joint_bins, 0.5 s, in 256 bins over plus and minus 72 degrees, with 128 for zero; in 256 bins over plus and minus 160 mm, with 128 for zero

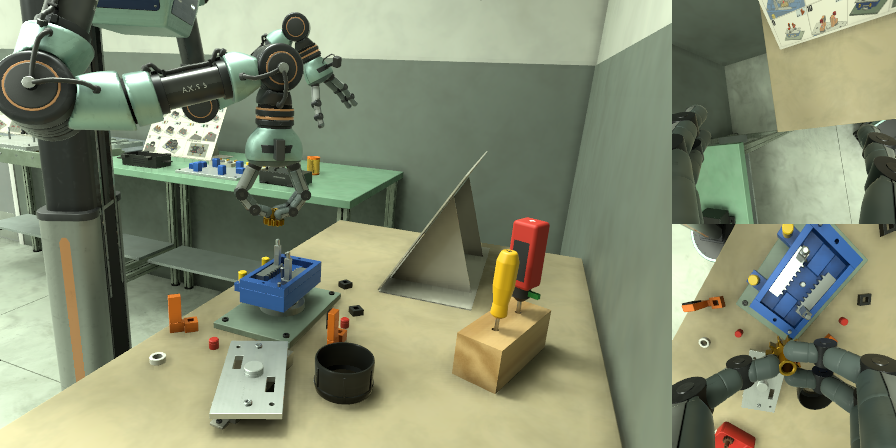R joints -20 24 128 23 -105 3, 295 -300 201, 0 0 -100, 98 20 0, 2, tips 0 -11 129, 12 8 130, -12 7 131. L joints 1 10 133 10 -105 53, 458 257 342, 47 0 -88, -62 -71 -34, 126, tips 0 75 145, 12 -74 147, -12 -74 147. Torso joints 937. Base. Camera 298 -1072 418, 12 95 -28, 99 -12 5

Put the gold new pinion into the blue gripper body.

126 130 129 130 129 130 0 128 128 128 128 128 128 128 128 128 127 127 130 127 127 127 255 128 128 128 128 128 128 128 128 128 128 128 128 128
